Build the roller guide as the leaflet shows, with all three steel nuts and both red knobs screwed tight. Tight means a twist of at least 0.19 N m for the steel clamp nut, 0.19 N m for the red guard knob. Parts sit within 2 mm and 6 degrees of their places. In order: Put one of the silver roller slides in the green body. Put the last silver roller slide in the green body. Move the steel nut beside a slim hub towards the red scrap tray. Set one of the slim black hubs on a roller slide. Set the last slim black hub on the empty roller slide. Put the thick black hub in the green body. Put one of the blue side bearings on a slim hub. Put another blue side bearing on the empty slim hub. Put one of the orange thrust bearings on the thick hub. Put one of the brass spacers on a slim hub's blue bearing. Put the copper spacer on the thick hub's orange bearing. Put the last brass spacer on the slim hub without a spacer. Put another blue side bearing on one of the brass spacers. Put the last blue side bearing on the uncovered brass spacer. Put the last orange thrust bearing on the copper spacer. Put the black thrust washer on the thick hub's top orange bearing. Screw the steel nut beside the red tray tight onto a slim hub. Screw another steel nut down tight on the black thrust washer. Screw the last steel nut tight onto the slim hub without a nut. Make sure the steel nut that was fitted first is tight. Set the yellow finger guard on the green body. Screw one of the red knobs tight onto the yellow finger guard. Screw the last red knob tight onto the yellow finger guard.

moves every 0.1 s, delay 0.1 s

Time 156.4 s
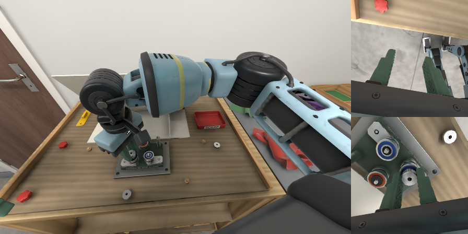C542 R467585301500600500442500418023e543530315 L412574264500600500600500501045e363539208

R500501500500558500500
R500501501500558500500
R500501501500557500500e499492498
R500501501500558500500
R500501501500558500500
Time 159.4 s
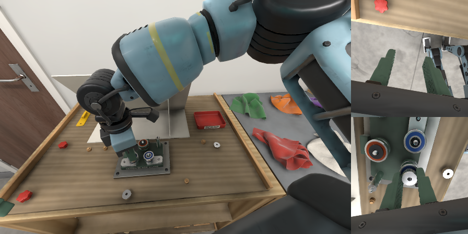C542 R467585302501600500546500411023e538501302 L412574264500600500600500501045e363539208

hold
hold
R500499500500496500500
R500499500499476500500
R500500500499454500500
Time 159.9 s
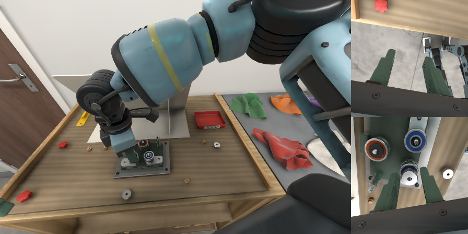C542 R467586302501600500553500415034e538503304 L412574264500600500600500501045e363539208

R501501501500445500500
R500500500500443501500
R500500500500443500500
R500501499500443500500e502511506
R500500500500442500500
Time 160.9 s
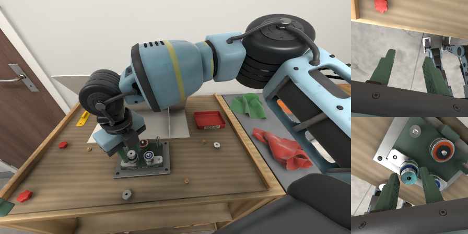C542 R467586302500600500544499590034e542518312 L412574264500600500600500501045e363539208

R500500500500442500500
R500500500499442500500
R500500500499443500500
R500500501500443500500e500507502
R500500500500443500500
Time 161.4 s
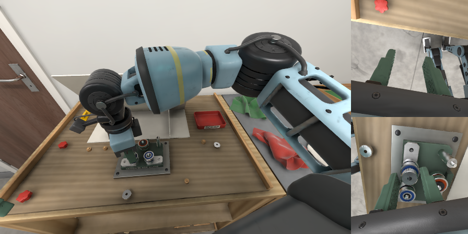C542 R467585302500600500441500581034e543524314 L412574264500600500600500501045e363539208

R500500500500442500500
R500501500500442500500
R500500500500443500500e500505501
R500500500500443500500
R500500500500442500500
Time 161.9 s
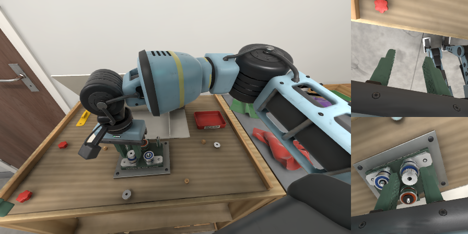C542 R467585302500600500401500485034e543527315 L412573264500600500600500501045e363539208

R500500500500443500500
R500500500500443500500
R500501500500442500500e498503500
R500500500500446500500
R500500500500467500500
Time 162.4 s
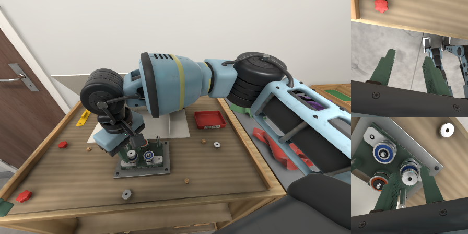C542 R467586302500600500467500406034e543531315 L412574264500600500600500501045e363539208

R500501500500489499500
hold
R500500500500500500500
hold
R500500500500500500466
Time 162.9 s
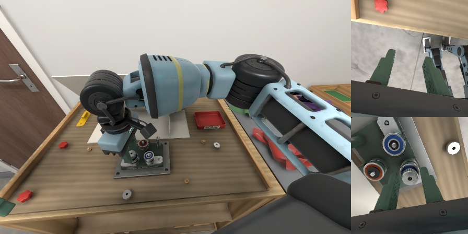C542 R467586302500600500486500401034e542532316 L412574264500600500600500501045e363539208

hold
hold
hold
R500500500500504500500
R500500500500524500500
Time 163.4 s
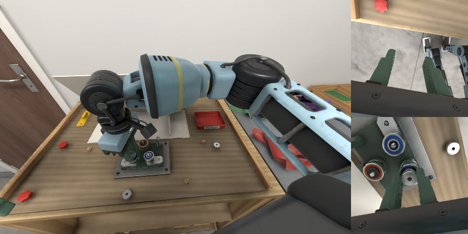C542 R467586302500600500485500401023e542532316 L412574264500600500600500501045e363539208

R500500500500546500500
R500500500501556500500
R500499500501558500500e500492499
R500499500500557500500
R500499500500557500500
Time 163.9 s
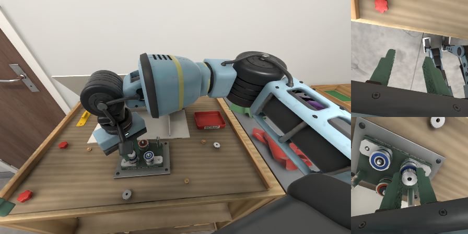C542 R467586302500600500414500450023e543529315 L412574264500600500600500501045e363539208

R500499500500558500500e501490498
R500500500500557500500
R500500500500558500500
R500499500500558500500
R500500500500558500500e499489497
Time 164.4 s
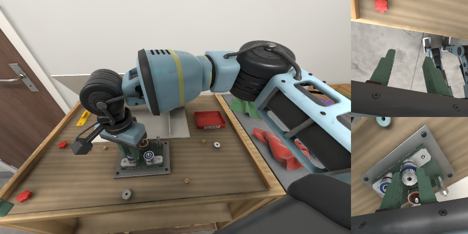C542 R467586301500600500415500553023e543525314 L412573264500600500600500501045e363539208

R500500500500557500500
R500500500500558499500
R500500500500557499500
R500500501501557500500e499488496
R501500501501558500500
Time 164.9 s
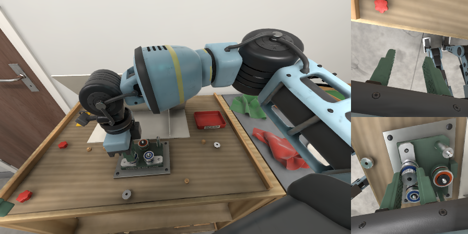C542 R467586302500600500507500600023e542519312 L412574264500600500600500501045e363539208

R501500501500558500500
R500500500500558500500e498486494
R501500500500557500500
R501500500500557499500
R501500500500557499500
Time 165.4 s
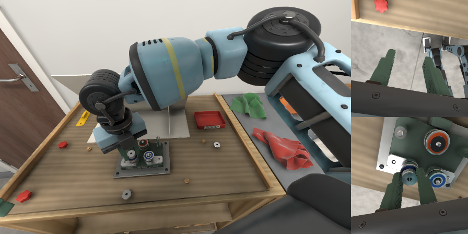C542 R467586302500600500592500540023e541512310 L412574264500600500600500501045e363539208

R501500500500558500500
R501500500501558499500e495484491
R501500500500557499500
R500500500500557500500
R500500500500554500500
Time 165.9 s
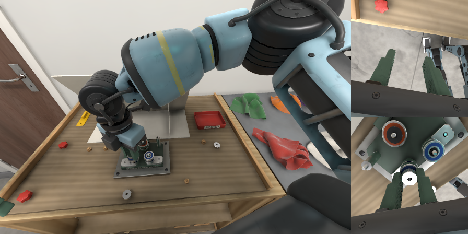C542 R467586302500600500578500437023e539505305 L412574264500600500600500501045e363539208

R500500500500533499500
R500500501500512499500
hold
hold
R500500500500500500515
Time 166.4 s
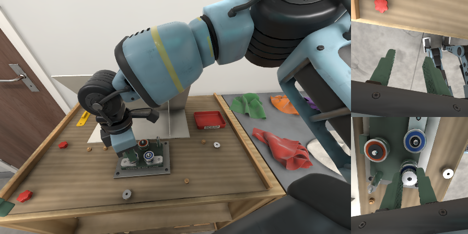C542 R467586302501600500546500411023e538503304 L412574264500600500600500501045e363539208

R500500500500500500511
hold
hold
R500500500500486500500
R500500500500463500500e503507505
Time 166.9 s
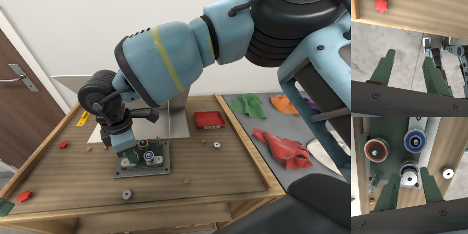C542 R467586302500600500548500412034e539504304 L412574264500600500600500501045e363539208

R500500500500448500500
R500500500500444500500
R500500500500442500500
R500500500500443500500
R500500500500443500500
